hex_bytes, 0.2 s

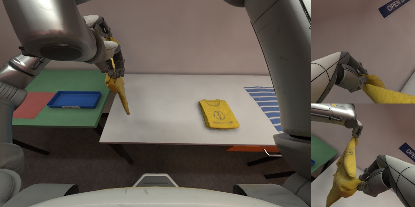R -147 228 327, 3 98 20, 7 -20 98, 0, tips 18 45 134, 27 57 137, 5 48 134, -11 51 132. L -273 228 682, 19 88 44, -35 48 -81, 0, tips 20 -57 129, 28 -62 136, 6 -58 134, -11 -53 131. Base. Head 0 50. Camera 1450, 0 77 64, 100 0 0

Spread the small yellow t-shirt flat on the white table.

9697988588527F6820FED8008008008008008008008008008008008007BA81186E7F4819843FFF800800800800800800800800800800800800800800800800800
